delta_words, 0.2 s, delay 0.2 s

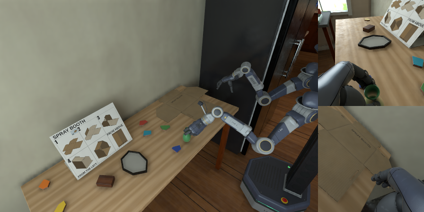R 485 789 1252, 0 100 0, -82 0 57, 96, tips 15 -12 123, 21 106 124, 4 106 125, -13 107 122, -28 104 102. L 130 839 852, -42 81 42, 71 0 71, 17, tips 15 -29 124, 23 -59 125, 6 -63 125, -10 -43 56, -22 -42 51. Base. Camera 946, -4 59 81, 100 7 0

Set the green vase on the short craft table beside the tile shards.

R right 0 tipaway 0 L down 7 near 1 close 15t502475491i498511496m499515493r500500500l501501501
